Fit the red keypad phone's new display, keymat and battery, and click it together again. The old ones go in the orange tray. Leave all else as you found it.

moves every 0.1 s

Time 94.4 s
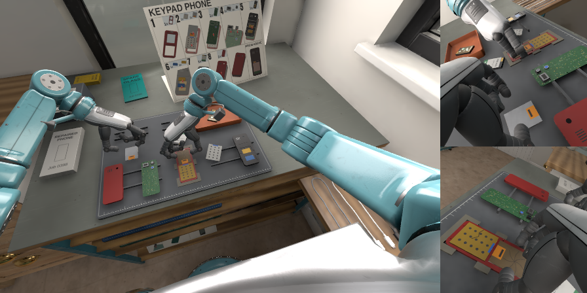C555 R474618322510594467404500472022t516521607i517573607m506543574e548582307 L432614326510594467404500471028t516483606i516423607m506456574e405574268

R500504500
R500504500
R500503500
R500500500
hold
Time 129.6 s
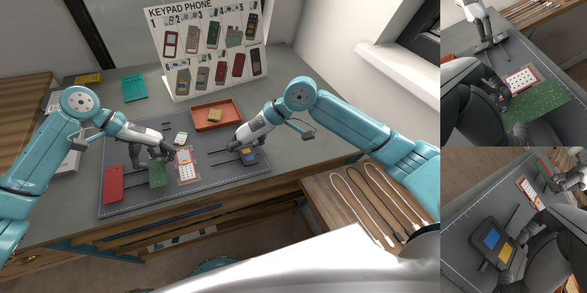C555 R519617329495599515404500471027t516519607i516576608m506545563e600582291 L459612312509594467404500472023t516480607i516427608m506456567e404584259

L544501521
L541505519500499499500
L527511513t500497499i501504499
L512515506t500496499
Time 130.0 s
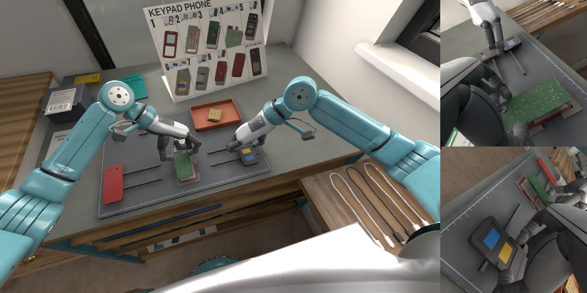C555 R519617328495599515404500471027t516519607i516576608m506545563e600582291 L473615319510594466404500471023t516480607i517427608m506456567e415584267

L504511501t500497499m500499499
L501504500t500498499i500503499
Lm500500501
hold
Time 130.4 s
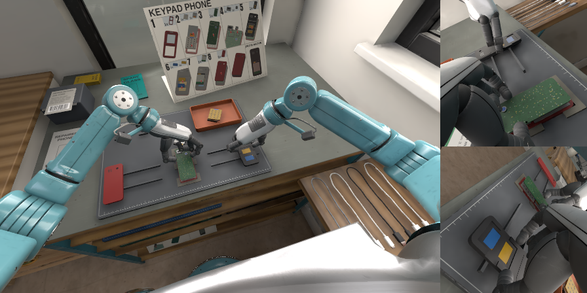C555 R519617329495599515404500471027t516519607i517576608m506545563e600582291 L474617319510594467404500471024t516480607i516427608m506456567e417585267

hold
L500502500
L500503500
L500503500
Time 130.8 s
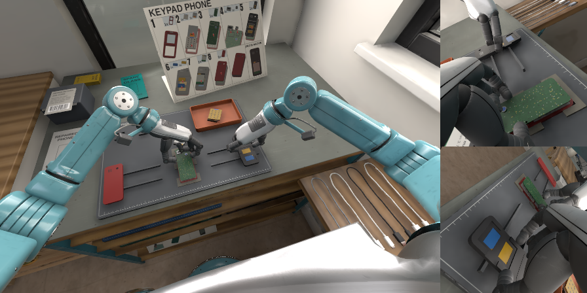C555 R519617328495599515404500471027t516519607i517576608m506545563e600582291 L474618319511594467404500471024t516480607i516427608m506456568e417585267

L500502500
L500502500
hold
L500502500
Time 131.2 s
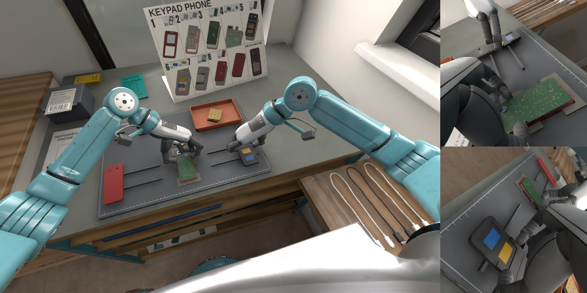C555 R519617328495599515404500471027t516519607i517576608m506545563e600582291 L474619319511594467404500471024t516480607i516427608m506456568e417585267

hold
hold
hold
hold
Lt500499500i500502500
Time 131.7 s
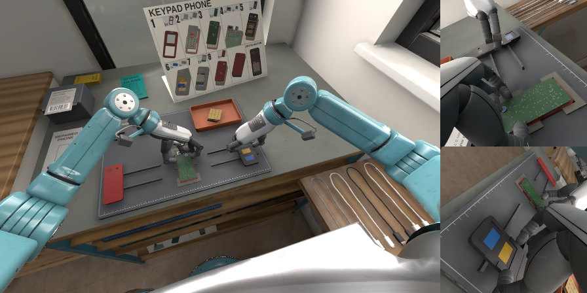C555 R519617328495599515404500471027t516519607i517576608m506545563e600582291 L474619319511594467404500471024t516480607i516427608m506456568e417585266

Lt500499500i500501500
Lt500501500i500499500
Lt499502500i500498500
Lt499503500i499497500
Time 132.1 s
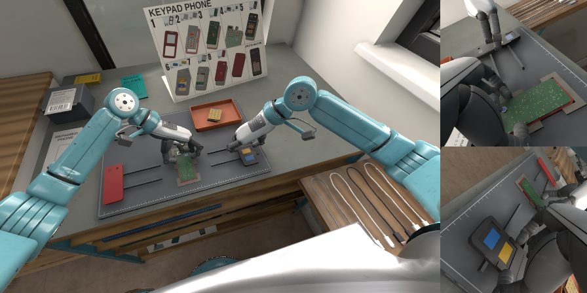C555 R519617329495599515404500471027t516519607i517576608m506545563e600582291 L474619319511594467404500471025t516481607i516426608m506456568e417585267

Lt500503500i500496499m500500502
Lm500500504
Lm500500505
Lm500500504
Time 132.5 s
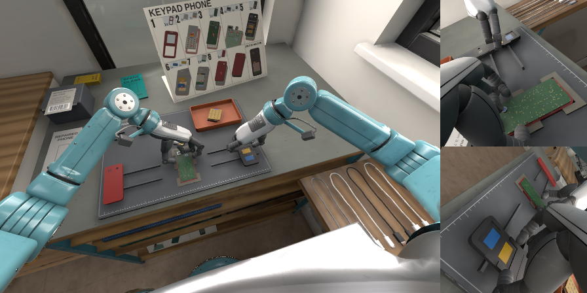C555 R519617329495599515404500471027t516519607i517576608m506545563e600582291 L474619319511594467404500471030t516484607i516422607m506456571e417585267

hold
hold
Lm500500501
L500497500
L500490500
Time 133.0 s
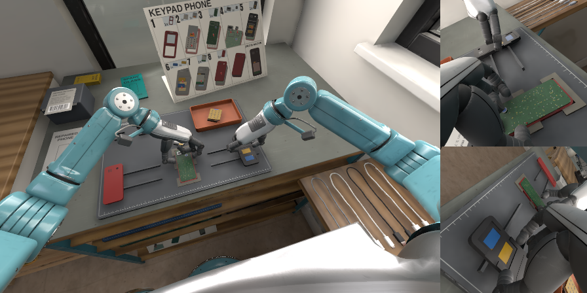C555 R519617328495599515404500471027t516519607i517576608m506545563e600582291 L474618319511594467404500471030t516484607i516422607m506456574e417585267

L499489500
L500494500
hold
L500500500
hold
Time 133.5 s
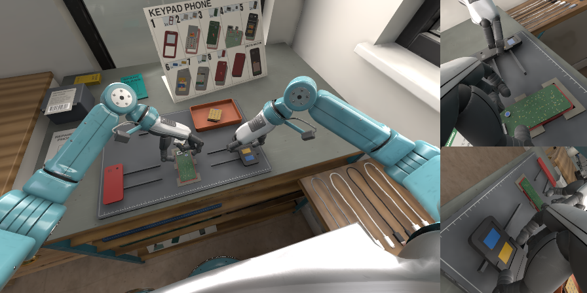C555 R519617328495599515404500471027t516519607i517576608m506545563e600582291 L474616319511594467404500471030t516484607i516422607m506456574e416584267

R500500500 L499499500500499500500t500498499i500503500
R500497500 L497492500500494500500t500495499i500505500
R499493500 L493486501500488500500
R494486499 L488487502500480500500t500499500i500501500
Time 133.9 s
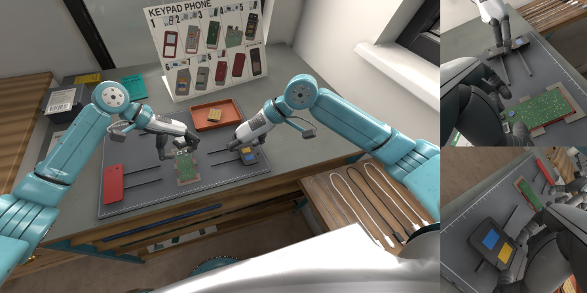C555 R519615328495599515404500471027t516519607i517576608m506545563e600582291 L472612319514594469409500459023t516480606i517427607m506456574e414585265

R487482496 L484492503500472500500t500497500i500502500m500500498
R472486492 L482496503500468500500t500500501i500500501m500501500
R459494488 L481498502500467500500t500499500i500502500m500500499
R452498487 L481499502500466500500i500501500m500500501
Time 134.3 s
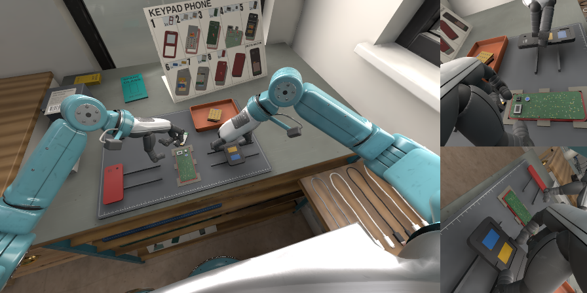C555 R506611325495599515404500471027t516519607i517576608m506545563e592583296 L465610321527594478437500422022t516479606i517428608m506457573e405589255

R450499487 L481499502500466500500t501499500
R450500486 L482498502500466500500
R450501486 L482499502500467500500
R453503487 L482499503500467500500
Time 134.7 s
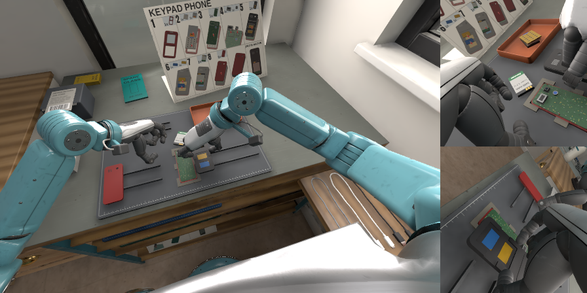C555 R484611319496599515404500471027t516519607i517576608m506545563e574587301 L457610322534594494481500402021t517478607i517428608m506457574e401593245

R459506488501500501500 L482499502500466500500
R474512492 L483499502500466500500
R488516497 L483499502499466500500
R497512499 L484499502499466500500
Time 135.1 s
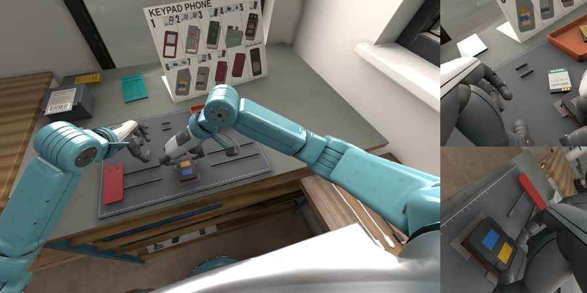C555 R475616317495599515404500471027t516519607i517576608m506545563e564590301 L450609324533594511531500405021t517478607i517428608m506457574e404598241

L484499503500466501500
L484499502500467501500
L484499502499467501500
L484500503499466500500e521503514
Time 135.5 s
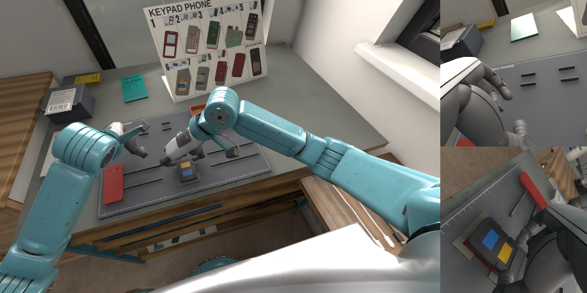C555 R475617316495599516404500471027t516519607i517576608m506545563e565590300 L442608326524594525572500431021t517478607i517428608m506457574e413601243

L484500503499466500500e521501517
L485499503499468501500e521499518
L487499503499470501500
L490499503499476501500e522500513
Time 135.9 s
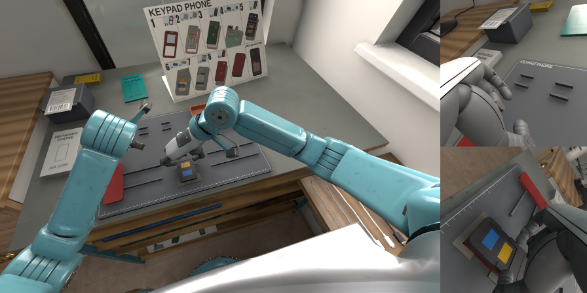C555 R475616316495599516404500471027t516519607i517576608m506545563e565590300 L435608327511594533595500470021t517478607i517428608m506457574e421601249

L493500502499484501500e528505506
L496501500499492500500e522505501
L499501500500497500500e510502499
hold
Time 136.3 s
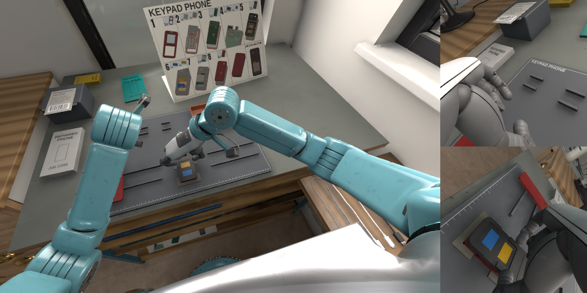C555 R475616316495599516404499471027t516519607i517576608m506545563e565590300 L434608328507594534598500480021t517478607i517428608m506457574e429603251

hold
hold
R500501501498501499500
R499502501495501498500
R499502501495501498500
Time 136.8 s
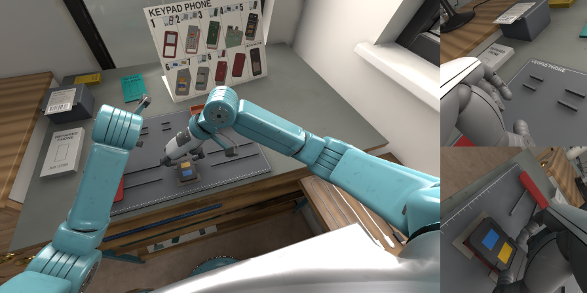C555 R475617317496599512404500472027t516519607i517576608m506545563e564590301 L434608328507594534598500480021t517478607i517428608m506457574e429603250

R500503501
R500504500
R501505499
R501506499
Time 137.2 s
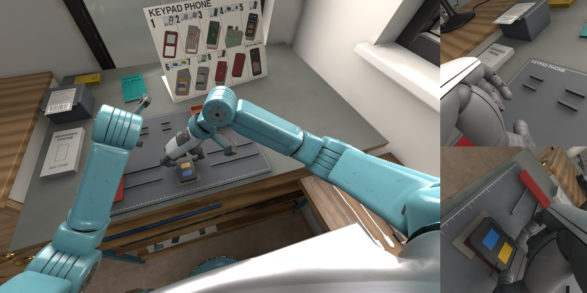C555 R475618317497599510404500472027t516519607i517576608m506545563e563590301 L434608328507594534598500480021t517478607i517428608m506457574e429603251

R502508499
R502510499
R503512498
R503514498499500499500
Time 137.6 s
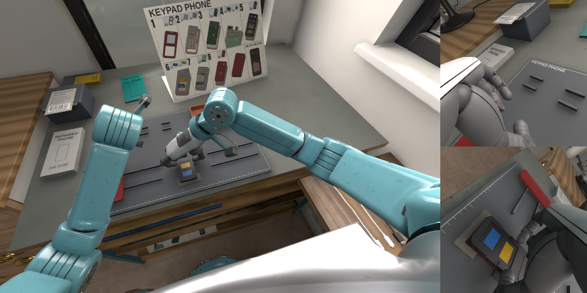C555 R475619317496599511404499472027t515519606i516577607m506545563e564591300 L434608328507594534598500480021t517478607i517428608m506457574e429603251

R503515498
R500500501500500500500
R499500501500500499500
R499501500
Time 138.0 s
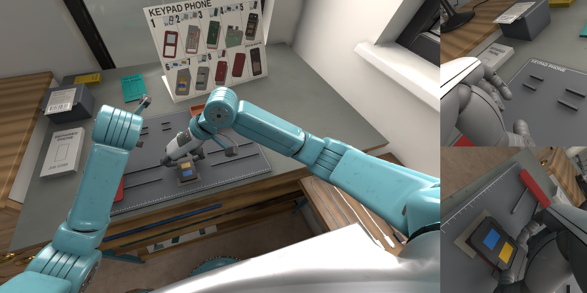C555 R475618317496599511404499473026t516519607i517576607m506545563e564590300 L434608328507594534598500480021t517478607i517428608m506457574e429603250

hold
hold
hold
Rt501510497i501489497
R500501500499500499500t500505499i500494499
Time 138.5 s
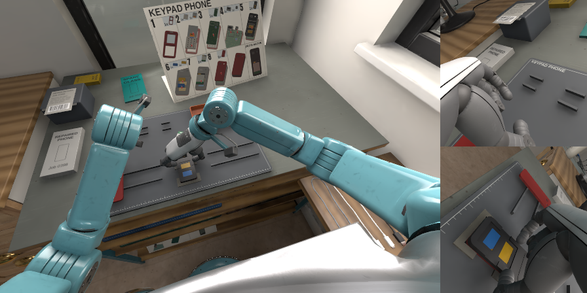C555 R475618317497599511404500473026t516519607i516577607m506545563e564590300 L434608328507594534598500480021t517478607i517428608m506457574e429603251

Rt500499500i501500500
Ri500501500
Rt499498501i500502501
Rt499497501i499503502
Rt499497502i499503503
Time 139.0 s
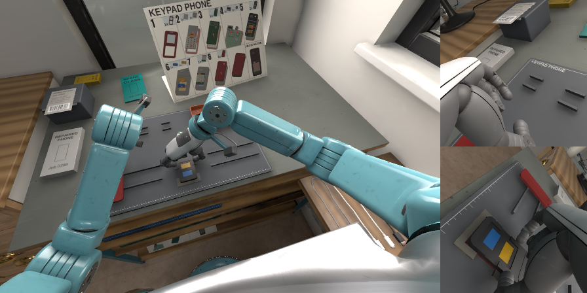C555 R475619317497599510404500473030t515517607i516578608m506545563e563590300 L434608328507594534598500480021t517478607i517428608m506457574e429603250

hold
Rt501498502m500499505
Rm500500506
Rm500500506
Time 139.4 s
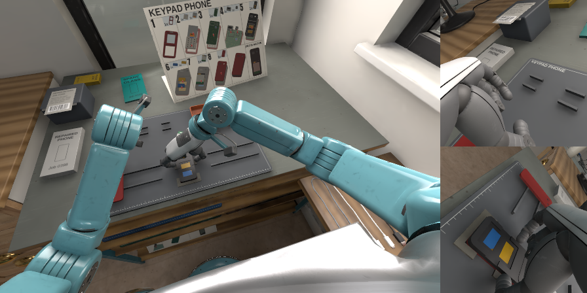C555 R475619317497599510404500473033t515514610i516580610m506544568e563590300 L434608328507594534598500480021t517478607i517428608m506457574e429603250

Rm500500504
Rm500499502
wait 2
R500496500
R500488500501500501500
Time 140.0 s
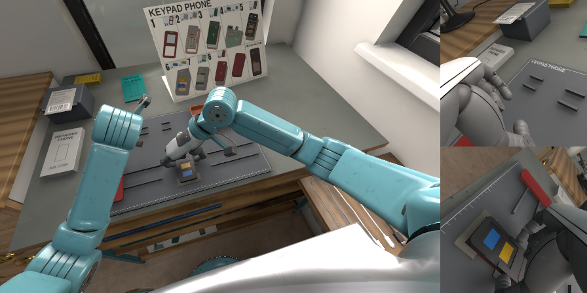C555 R475618317497599510404500473033t516514610i516580610m506543571e563590300 L434608328507594534598500480021t517478607i517428608m506457574e429603250

R500487500m500500501
R500493500m500500502
Rm500500503
hold
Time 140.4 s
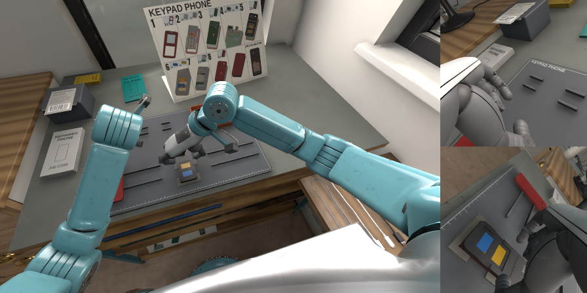C555 R475615317497599511404500473033t516514610i516580610m506543573e563589301 L434608328507594534598500480021t517478607i517428608m506457574e429603250

hold
R505492501t500497504i500503505m500500501 L510501504
R511484502t500493511i500509514 L521502508
R525482505t500489513i500509513 L533503512
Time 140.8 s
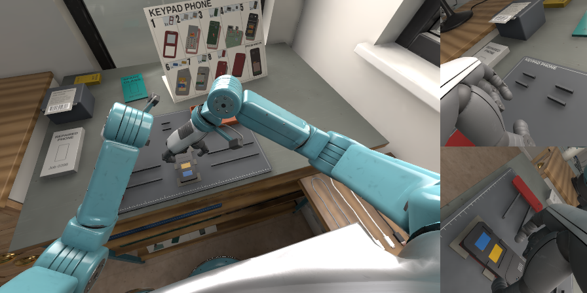C555 R478610317496599511404500473042t516508618i515588621m506543574e565588302 L439608330507594534598500480021t517478607i517428608m506457574e432602252

R536484508t500493509 L541504514e519491517
R543485509t501497504i500502502 L546504516e518487520
R545485509t500500501 L546504517e519485521
R546485509t500498500 L544505516e518484521
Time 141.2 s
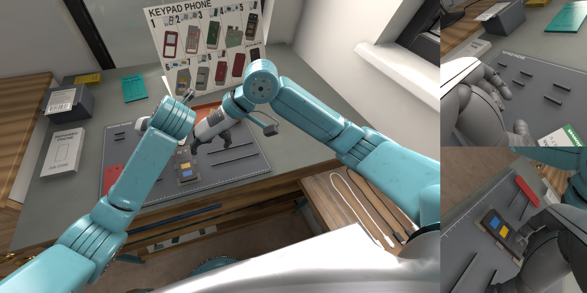C555 R496604321496599511404499473049t516503624i515592625m506543574e579584302 L458610337506594534598500480021t517478607i517428608m506457574e441597260

R545485510t499498500 L540506514e515483519
R542486509 L528508510e508487514
R539487508 L516510506e502492508
R530490507 L506507502
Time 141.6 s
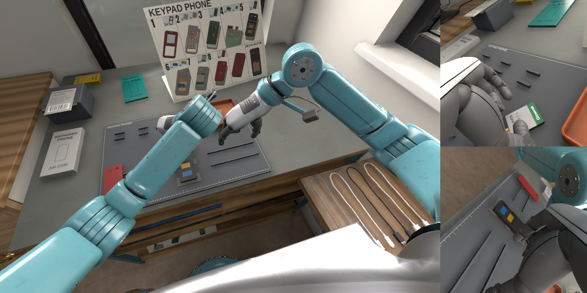C555 R514598324496599511404499473051t515501624i515592625m506543574e594579298 L469614340506594534598500480021t517478607i517428608m506457574e445592266

R520494505
R510498502 L500500500
R504499501
hold
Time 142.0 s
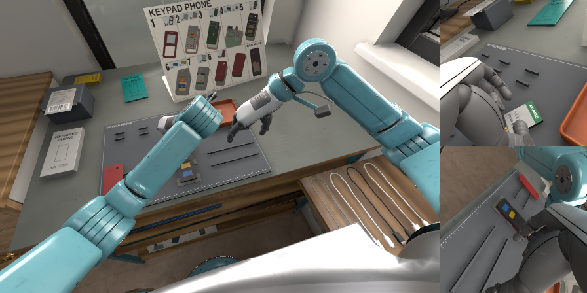C555 R518597325496599511404499473051t515501624i515592625m506543574e598577297 L469614340507594534598500480021t517478607i517428608m506457574e445592266

hold
hold
L500507500e495500500
L500514500e492499501
L500514500e492499501
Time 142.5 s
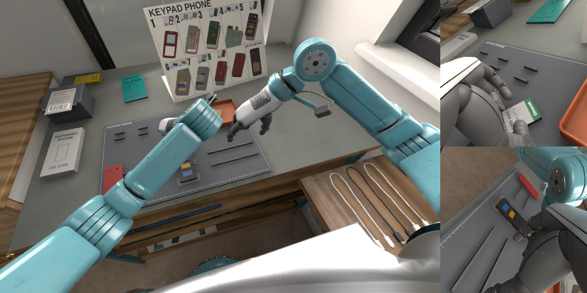C555 R518597325497599511404500473051t515501624i515592625m506543574e598577297 L469617340507594534598500480021t517478607i517428608m506457574e444591267

L500509500e494499501
L500505500500501500500
hold
hold
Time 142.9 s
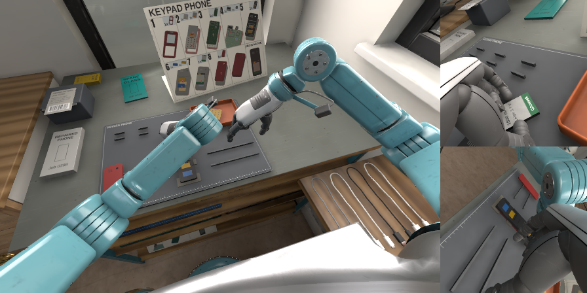C555 R518597325497599511404500473051t515501624i515592625m506543574e598577297 L469619340507594534598500479021t517478607i517428608m506457574e442591267

hold
Lt500496500i500505500
hold
Lt500496500i500505500
Lt500501500i500501500
Lt500499499i501503499m500500499
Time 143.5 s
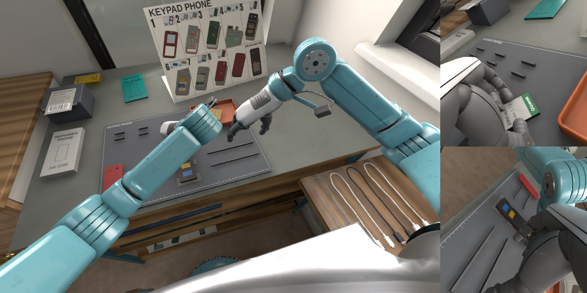C555 R518597325497599511404500473051t515501624i515592625m506543574e598577297 L469619340507594534598500479017t517476607i517432608m506457574e442591267

Lt500496498i501505498m500500497
Lt500495498i501505498
Lt501494498i501507498m500500497
Lm500500497
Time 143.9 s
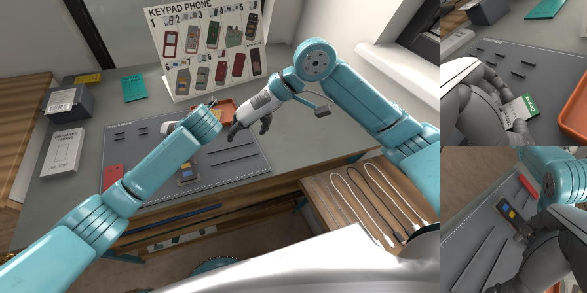C555 R518597325497599511404500473051t515501624i515592625m506543574e598577297 L469619340507594534598500479017t517476607i517432608m506456571e442591267

Lt500494498m500500497
Lm500500497
hold
Lm500500497
hold
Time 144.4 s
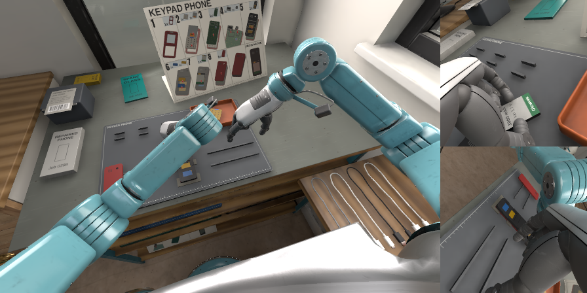C555 R518597325497599511404500473051t515501624i515592625m506543574e598577297 L469619340507594534598500479017t517476607i517432608m506456567e442591267

Lm500500497
hold
hold
L500497500m500499499
L500492500501501500500e494495504
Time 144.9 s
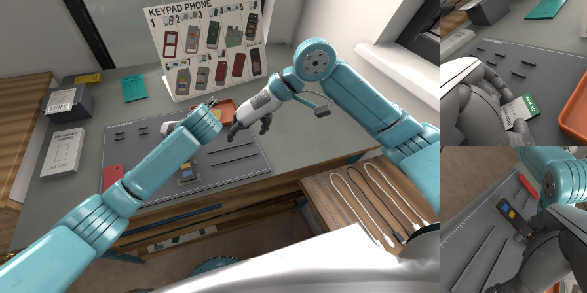C555 R518597325497599511404500473051t515501624i515592625m506543574e598577297 L469619340507594534598500479017t517476607i517432608m506456564e442591267

L500486498501506500500e484492506
L500483495500513500500e473492505
L501486491500522499500e464495500
L501491489500529498500e459499492
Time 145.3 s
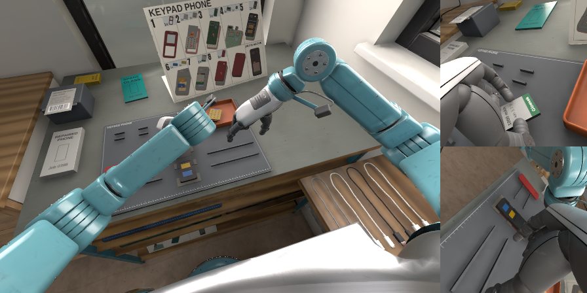C555 R518597325496599511404500473051t515501624i515592625m506543574e598577297 L469613338513593533592500462017t517476607i517432608m506455563e432588268

L501495489500533498500e458500487
L502498488499534498500
L502499488499534498500
L502499489500534498500
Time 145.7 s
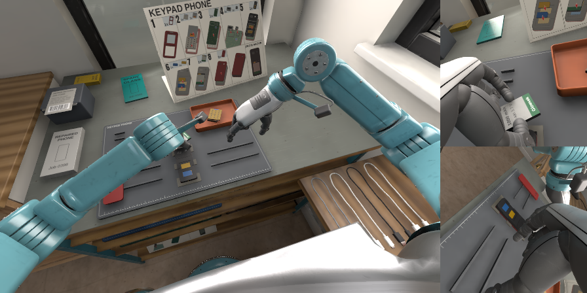C555 R518597325496599511404500473051t515501624i515592625m506543574e598577297 L471612333529593521564498423017t517476607i517432608m506455563e415588263

L502499489500534498500
L503500489499534498500
L503500489499534498500
L503499489499534498500
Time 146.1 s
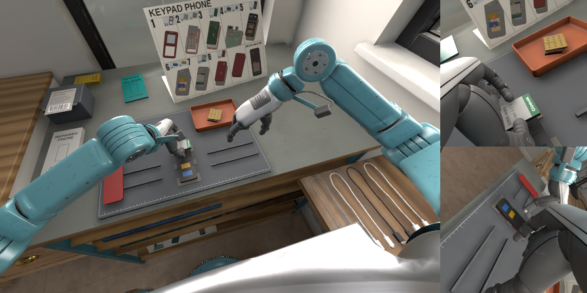C555 R518597325496599511404500473051t515501624i515592625m506543574e598577297 L472612327537593503519496402017t517476607i517432608m506455563e403585257

L503499490499534498500
L503500490498534499500
L503500490498534499500
L504500490498534499500
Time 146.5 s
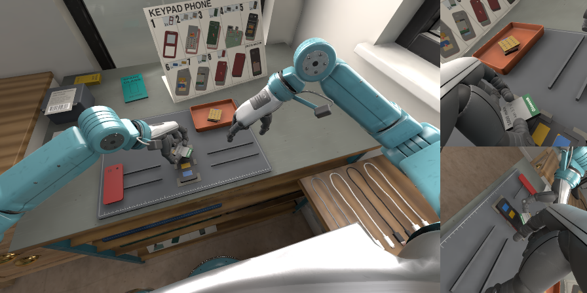C555 R518597325497599511404500473051t515501624i515592625m506543574e598577297 L474612321535592483470494405017t517476607i517432608m506455563e397579257

L504500490498533499500
L504499489498533499500
L505500489498534500500
L505501488499534500500
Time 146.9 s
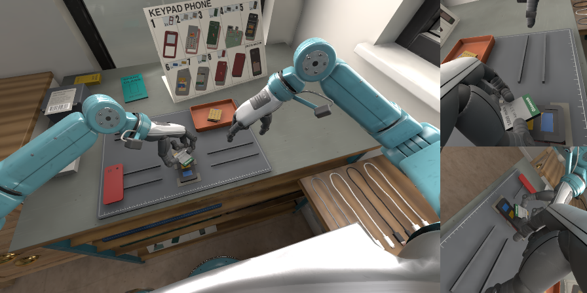C555 R518597325497599511404500473051t515501624i515592625m506543574e598577297 L475612316522591466429491430017t517476607i517432608m506455563e399575263

L505502488499533500500
L504503489499530501500
L504505492499523501500
L503507495499515500500
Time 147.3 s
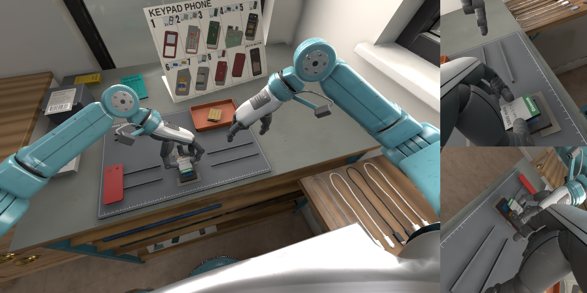C555 R518597325497599511404500473051t515501624i515592625m506543574e598577297 L476613311506591458407490466017t517476607i517432608m506455563e407574269

L501506497499507500500t500495498i500506497
L500503499t500497499i500504498
Lm500500501
Lm500500502
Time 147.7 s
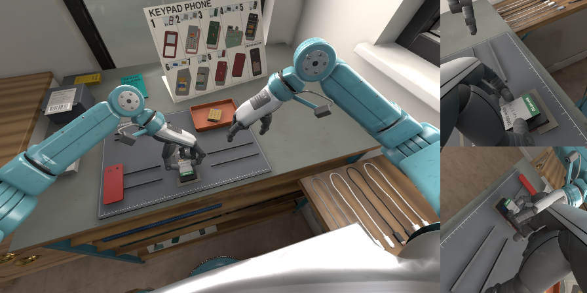C555 R518597325497599511404500473051t515501624i515592625m506543574e598577297 L476615311503590457405490472017t517476607i517432608m506455563e408574270

Lm500500503
L500501500
L500502499498501498500
L500504499497501497500
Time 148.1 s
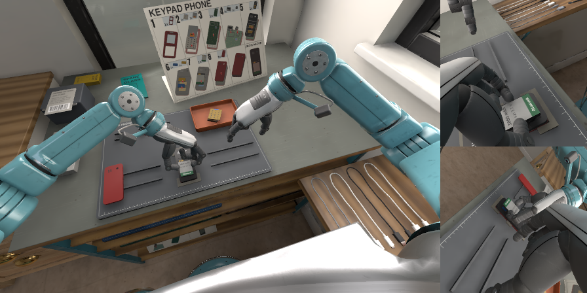C555 R518597325497599511404500473051t515501624i515592625m506543574e598577297 L476615310504590456404491472017t517476607i517432608m506455566e409575270

L500504500
L500503500499500500500
L500502500
hold
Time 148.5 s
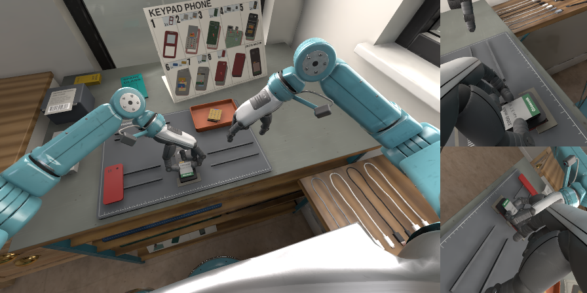C555 R518597325497599511404500473051t515501624i515592625m506543574e598577297 L476617310505589454404491473017t517476607i517432608m506455566e409575270

L500501500
L501500501
L502500503
L502500503
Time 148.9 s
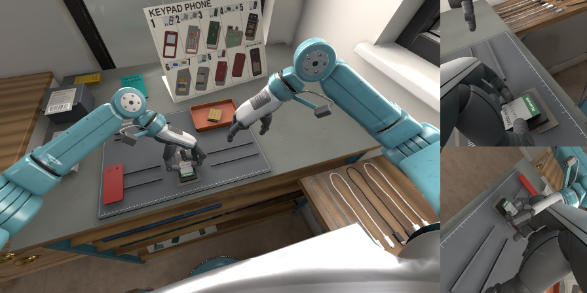C555 R518597325497599511404500473051t515501624i515592625m506543574e598577297 L477617311505589454404491473017t517476607i517432608m506455566e410575270

hold
hold
Lt499498499i500502499
Lt499500500i500499500
Lt500501500
